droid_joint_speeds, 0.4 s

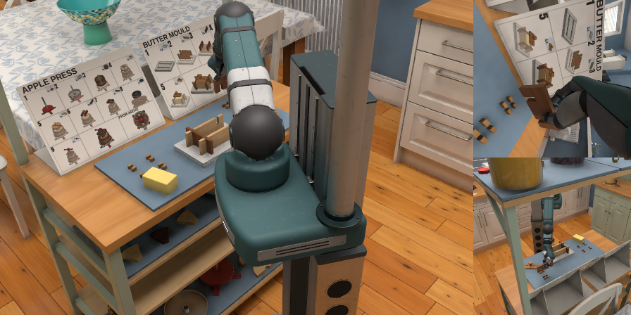R joints 95 63 66 2 -49, -26 -767 136, -48 -29 -83, 52 -85 0, 5, tips 15 34 124, 21 54 126, 4 55 125. Torso joints 706. Base. Camera 271 851 961, -16 -80 -59, -97 22 -4

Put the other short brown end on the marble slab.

[0.00, -0.07, 0.04, 0.04, 0.00, 1.00, 0.000, 0.000, 0.000, 0.000, 0.000, 0.000, 0.000, 0.000, 0.000, 0.000, 0.000, 0.000, 0.000]
